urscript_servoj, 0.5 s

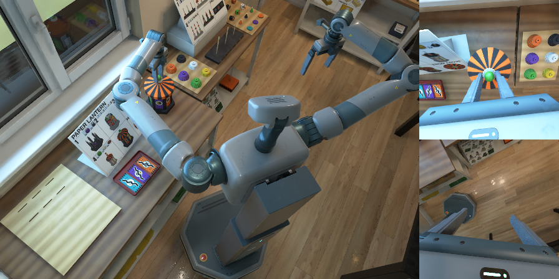R joints 13 112 12 120 -58 100 -148, 360 -484 475, 0 0 -100, 0 -100 0, 128. L joints 91 21 -91 65 -89 90 83, 749 148 238, 0 0 -100, 62 -79 0, 38. Torso joints 735. Base. Camera -291 456 1490, 42 -28 -87, -41 -91 9
servoj([0.2269, 1.9499, 0.2147, 2.0879, -1.0166, 1.7504, -2.5761]) # right
rq_move(0) # right
servoj([1.5904, 0.3639, -1.5845, 1.1421, -1.5575, 1.5708, 1.4423]) # left
rq_move(180) # left
set_torso([0.735])
set_base([0.000, 0.000, 0.0000])

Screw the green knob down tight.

servoj([1.5907, 0.3623, -1.5849, 1.1400, -1.5572, 1.5721, 1.4427]) # left
rq_move(255) # left
set_base([0.000, 0.000, -0.0001])
